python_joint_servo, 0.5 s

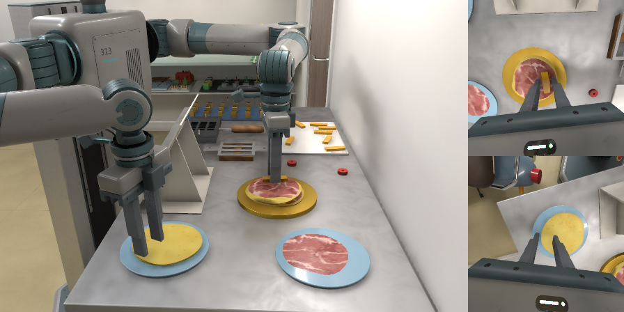R joints 91 70 -91 119 -89 88 -130, 497 -385 51, 0 4 -100, 0 100 4, 36. L joints 91 12 -91 91 -90 89 -70, 596 -31 47, 1 0 -100, -50 86 0, 30. Torso joints 657. Camera 913 -831 478, -43 81 -41, 89 46 -2
right.servo_j([1.588, 1.216, -1.593, 2.085, -1.545, 1.528, -2.275])
right.gripper.move(0.036)
left.servo_j([1.580, 0.207, -1.594, 1.593, -1.571, 1.548, -1.227])
left.gripper.move(0.030)
torso.move(0.657)

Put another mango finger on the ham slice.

left.servo_j([1.611, 0.207, -1.572, 1.592, -1.539, 1.575, -1.228])
